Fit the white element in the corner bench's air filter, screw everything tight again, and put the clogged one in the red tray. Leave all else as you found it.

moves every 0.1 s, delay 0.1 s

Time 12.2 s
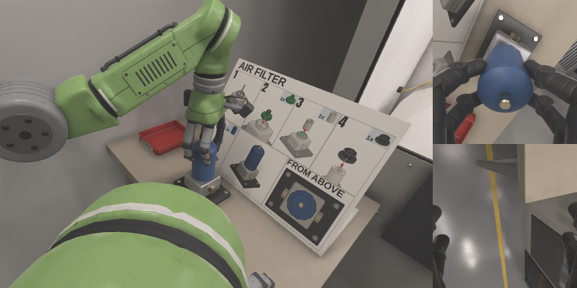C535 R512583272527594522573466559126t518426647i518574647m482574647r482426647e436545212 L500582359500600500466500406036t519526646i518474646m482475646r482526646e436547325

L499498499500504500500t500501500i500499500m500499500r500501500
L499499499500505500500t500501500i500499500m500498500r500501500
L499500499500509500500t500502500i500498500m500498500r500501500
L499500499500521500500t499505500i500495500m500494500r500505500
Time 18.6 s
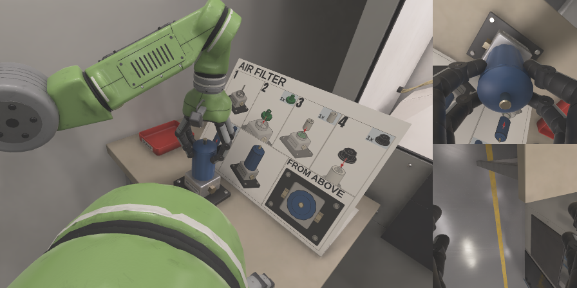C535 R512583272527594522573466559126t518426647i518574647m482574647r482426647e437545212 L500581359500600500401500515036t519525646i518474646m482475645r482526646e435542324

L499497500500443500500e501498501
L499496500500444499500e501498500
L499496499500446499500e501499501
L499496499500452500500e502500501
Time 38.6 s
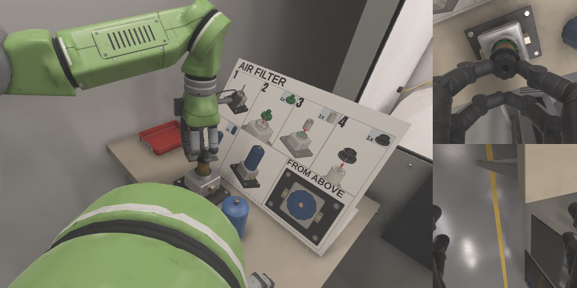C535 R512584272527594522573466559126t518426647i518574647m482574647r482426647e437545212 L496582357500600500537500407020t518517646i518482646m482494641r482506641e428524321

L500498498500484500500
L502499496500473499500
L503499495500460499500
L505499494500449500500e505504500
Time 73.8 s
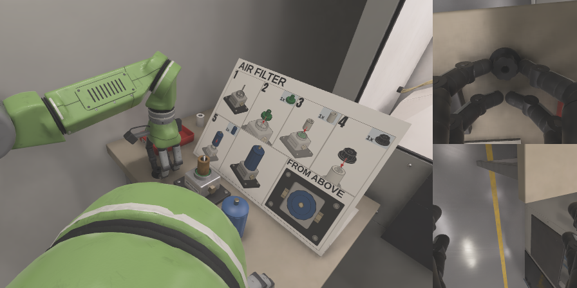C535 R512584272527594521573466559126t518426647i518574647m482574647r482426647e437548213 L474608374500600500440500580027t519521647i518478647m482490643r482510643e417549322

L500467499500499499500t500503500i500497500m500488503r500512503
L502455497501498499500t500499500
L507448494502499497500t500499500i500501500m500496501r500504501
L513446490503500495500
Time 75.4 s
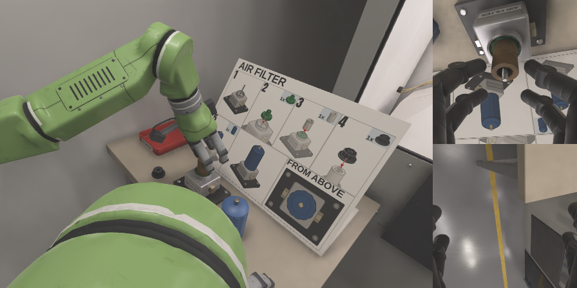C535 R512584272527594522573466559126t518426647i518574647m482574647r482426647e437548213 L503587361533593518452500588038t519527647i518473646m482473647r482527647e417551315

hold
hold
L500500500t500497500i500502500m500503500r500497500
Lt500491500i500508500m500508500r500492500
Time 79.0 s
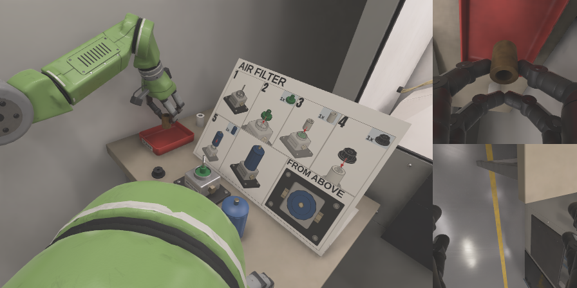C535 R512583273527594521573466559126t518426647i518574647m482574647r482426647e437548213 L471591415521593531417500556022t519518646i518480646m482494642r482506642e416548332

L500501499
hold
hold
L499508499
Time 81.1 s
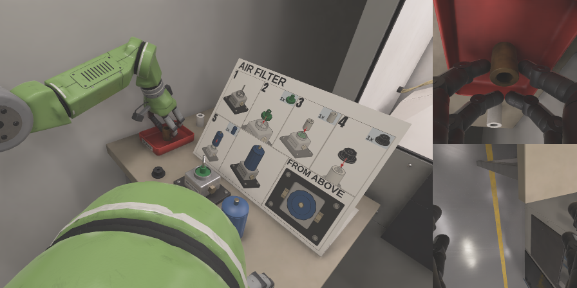C535 R512583272527594521573466559126t518426647i518574647m482574647r482426647e437548213 L472603415521593531420498560028t519521646i518477647m482491642r482509642e415551332

L496478494499497499500t500508500i500494500m500482503r500518503
L497477495499497499500i500497500m500488502r500512502
L506480504500498499500
L515487514501499499500m500497501r500503501
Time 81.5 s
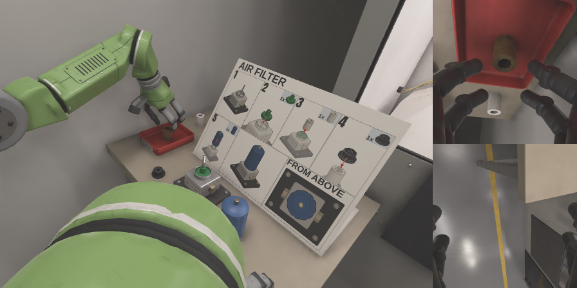C535 R512583272527594521573466559126t518426647i518574647m482574647r482426647e437548213 L470595413522592531419500558046t519531646i518469647m482472646r482528646e414550330

L526494525502500498500
L533498533502501498500
L536501535503501498500
L533503533503501498500
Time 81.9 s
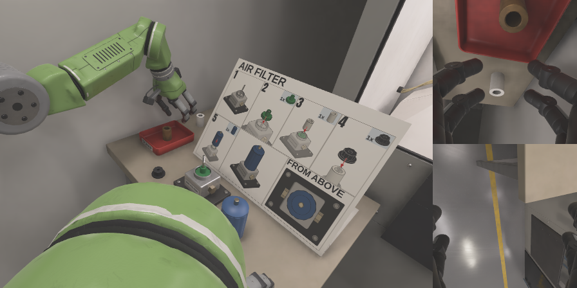C535 R512583272527594522573466559126t518426647i518574647m482574647r482426647e437548213 L480592423523591533418500558046t519531646i518469647m482469647r482531647e422545340

L527504526503501498500
L520503520503501498500
L513504513
L508504507
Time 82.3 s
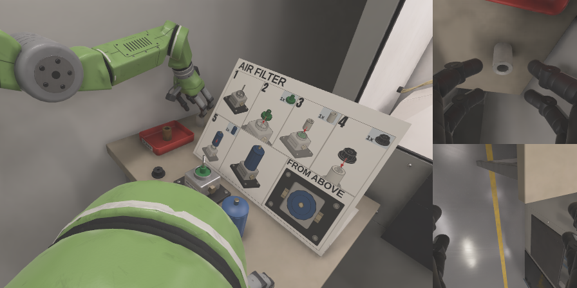C535 R512584273527594521573466559126t518426647i518574647m482574647r482426647e437548213 L492594436525590536419499559046t519531646i518469647m482469647r482531647e430536351

L503503502
hold
hold
L500498499
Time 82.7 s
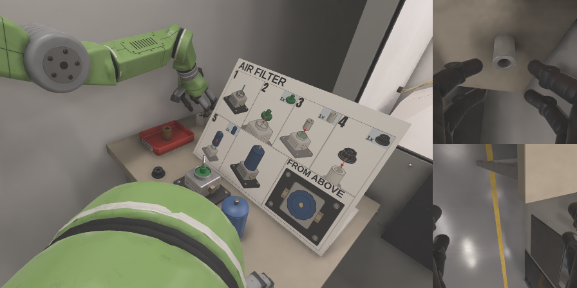C535 R512583272527594521573466559126t518426647i518574647m482574647r482426647e437548213 L494596438526590536419499559046t519531646i518469647m482469647r482531647e432534353

hold
L500500499t500498500i500503500m500503500r500497500
L501504501
L502509502500500499500t500493499i500510498m500510498r500490498
L503512503t500499500i500501500m500501500r500499500
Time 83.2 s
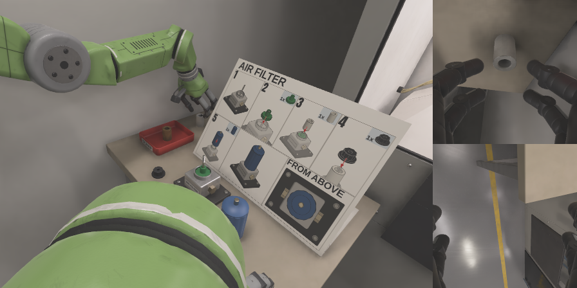C535 R512583272527594521573466559126t518426647i518574647m482574647r482426647e437548213 L494596439526589536419499559043t519529646i518471647m482471647r482529647e433534354

L503513504t500495499i500508498m500508498r500492498
L502509503t500500501i500498501m500498501r500502501
L501506501
hold
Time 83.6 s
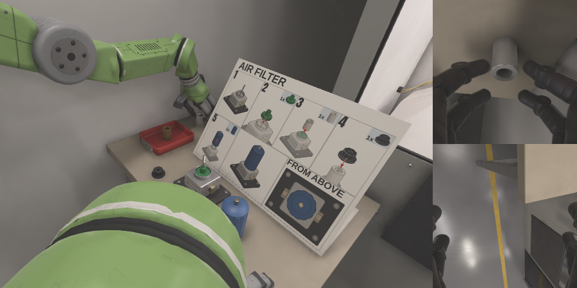C535 R512583273527594521573466559126t518426647i518574647m482574647r482426647e437548213 L496602441527589536419500559032t519525646i518477645m482477645r482523645e434531356

L500499499t500501500
hold
hold
hold
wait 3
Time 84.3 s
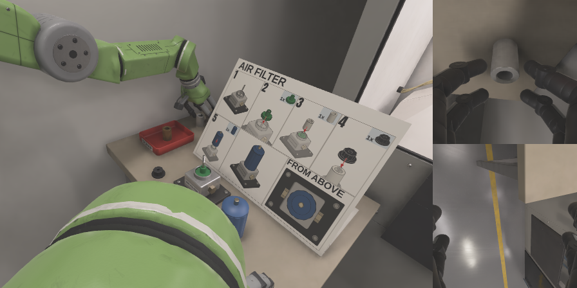C535 R512583273527594521573466559126t518426647i518574647m482574647r482426647e437548213 L496603441527589536419500559037t519527647i518474647m482474647r482526647e435531357

L499498498
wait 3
Lt500494500i500506500m500506500r500494500
Lt500489500i500511500m500511500r500489500
Lt500488500i500512500m500512500r500488500
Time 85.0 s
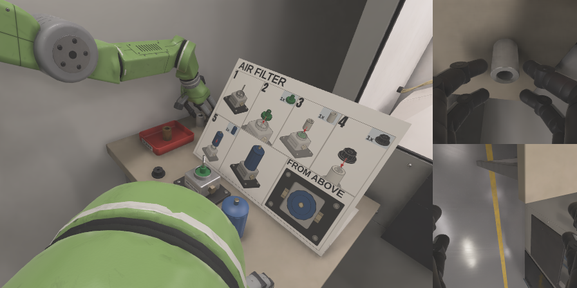C535 R512583272527594521573466559126t518426647i518574647m482574647r482426647e437548213 L496603441527589536419500559032t519524647i518476647m482476647r482524647e435531357

Lt500497499i500505499m500505499r500495499
Lt500494496i500511495m500508496r500492496
Lt500489494i500519491m500513493r500487493
Lt500486494i500519491m500514493r500486493
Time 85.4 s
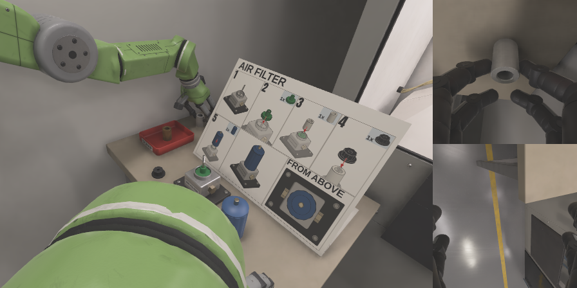C535 R512583272527594521573466559126t518426647i518574647m482574647r482426647e437548213 L496603441527589536419500559024t519520646i518481646m482487645r482513645e435531357

Lt500485495i500519493m500511496r500489496
L498494497m500506498r500494498
L496487494t500490497i500512496m500500501r500500501
L493476489t500494498i500508498m500495502r500504502
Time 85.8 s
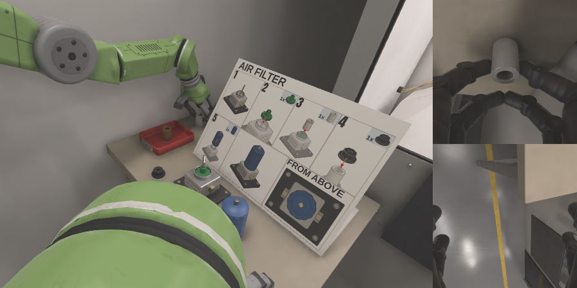C535 R512583273527594521573466559126t518426647i518574647m482574647r482426647e437548213 L496601441527589536419500559022t519519646i518481646m482494642r482506642e434531356

L489465482500501500500t500493498i500510497m500497501
L487458474500502500500t500492497i500512496m500499500r500501500
L488457464500504501500t500490497i500515495m500504499r500497499
L491462455499506501500t500489496i500516494m500506498r500494497
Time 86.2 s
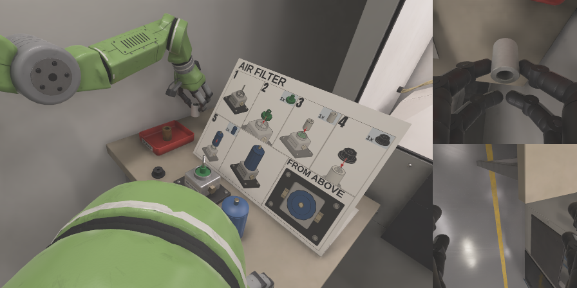C535 R512583273527594521573466559126t518426647i518574647m482574647r482426647e437548213 L491587432528589536420500560023t519519646i518481646m482491643r482509643e429538349

L495468447499508501500t500487495i500518493m500507497r500493497
L499475443499510501500t500486495i500520493m500507497r500493497
L504481439499511501500i500520492
L509486438498511501500
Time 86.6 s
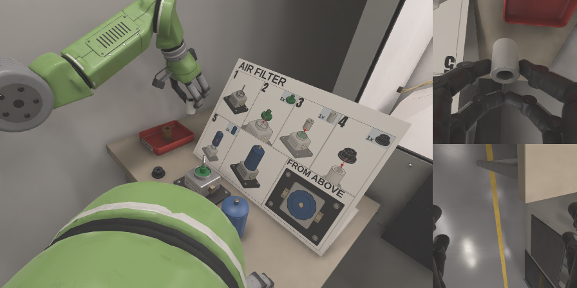C535 R512583272527594521573466559126t518426647i518574647m482574647r482426647e437548213 L491574410531589533428500570022t519519646i518481646m482494642r482506642e424543336

L512489438498511500500
L513492439499511500500
L513494441500511500500
L512496446500510500500
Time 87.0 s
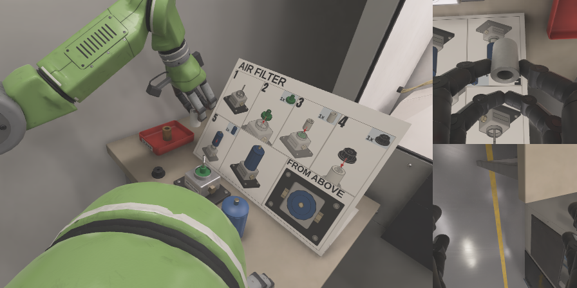C535 R512583272527594521573466559126t518426647i518574647m482574647r482426647e437548213 L497570385536589527440500580022t519519646i518481646m482494642r482506642e420546324

L511498452499509500500
L509500460499508499500
L507502468499506499500
L505504478500504500500
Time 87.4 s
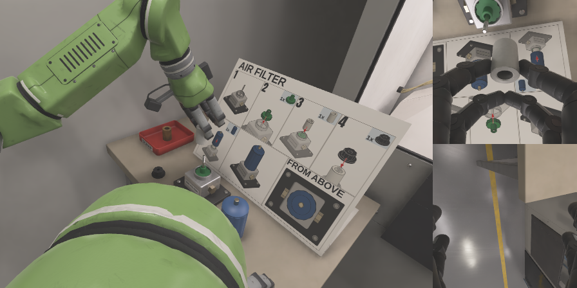C535 R512583272527594522573466559126t518426647i518574647m482574647r482426647e437548213 L502570366539589523450500587022t519519646i518481646m482494642r482506642e418548317

L502506486500503500500t500491497i500514496m500500499r500499500
L500505493t500494499i500509498m500495502r500504502
Lt500494498
Li500509497
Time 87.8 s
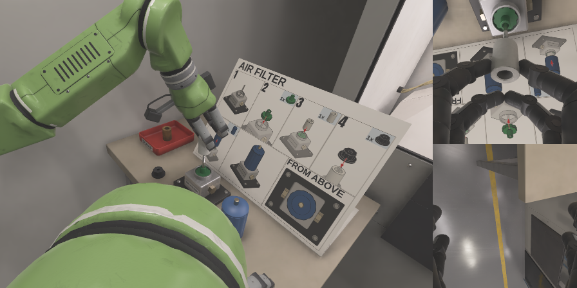C535 R512583272527594522573466559126t518426647i518574647m482574647r482426647e437548213 L503572361540589521453500588023t519519647i518480647m482492643r482508643e417549314

hold
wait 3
L500500500
hold
L499499500
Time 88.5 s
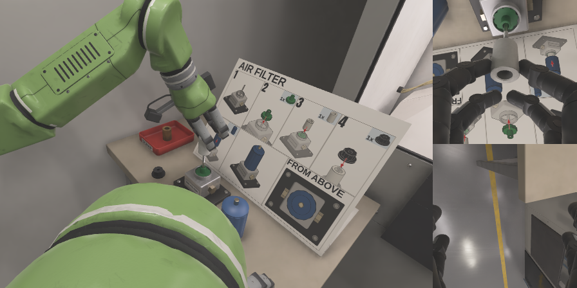C535 R512583272527594522573466559126t518426647i518574647m482574647r482426647e437548213 L503572361540589521453500588023t519519647i518480647m482489644r482510644e417549315

hold
hold
L499505500
L500511500500500501500
L500517499
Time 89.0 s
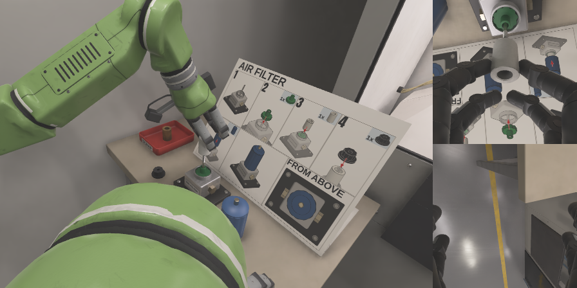C535 R512583272527594522573466559126t518426647i518574647m482574647r482426647e437548213 L503573361540589521453500588023t519519647i518480647m482489644r482510644e417550315

L500519499
L499520499
L499518500
L499515500
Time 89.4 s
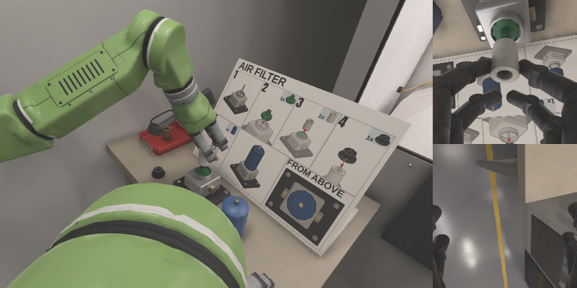C535 R512583272527594522573466559126t518426647i518574647m482574647r482426647e437548213 L504581361539590521453500588023t519519647i518480647m482489644r482510644e415552314

L499512499
L499509499
L499506499
hold
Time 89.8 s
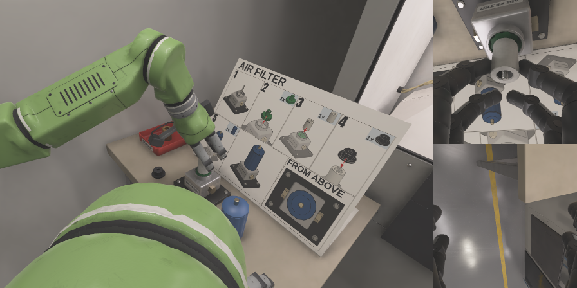C535 R512583272527594522573466559126t518426647i518574647m482574647r482426647e437548213 L504587361539590521453500588023t519519647i518480647m482489644r482510644e414553313

hold
L499500500499499500500t500495499i500507498
L499500500499498499500t500498500i500502500
L499500500499498499500t500501500i500499500
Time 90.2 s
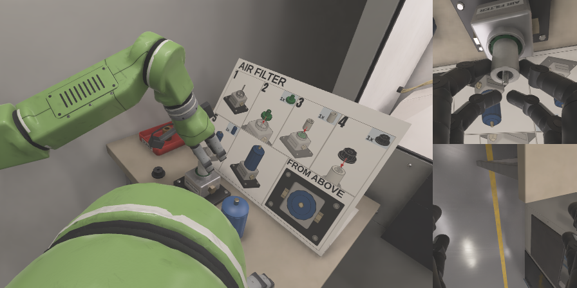C535 R512583272527594522573466559126t518426647i518574647m482574647r482426647e437548213 L504587361539590521452500588023t519519647i518480647m482489644r482510644e414553313

L498500500499498500500t500501500i500499500m500498500r500502500
L499500500499497500500t500502499i500498499m500497500r500503500
L499498500499497499500t500502500i500498500m500496500r500504500
L496492498500499499500t500506500i500495500m500492501r500508501
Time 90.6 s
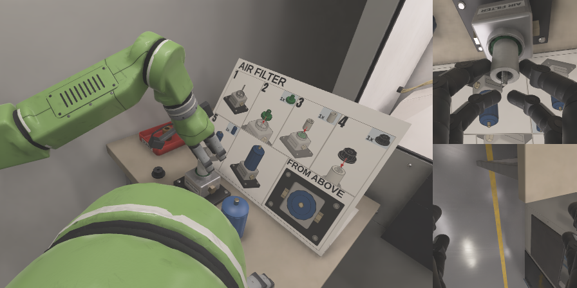C535 R512583272527594522573466559126t518426647i518574647m482574647r482426647e437548213 L503587361539590521449502586027t519521647i518479647m482488644r482511644e414553313

Re500501500 L491483496500501500500t500510500i500490500m500485502r500516502e496494498
L487476495500502502500t500508500i500492500m500485502r500515502
L482475497500502504500r500512502
L475485506496500508500m500494501
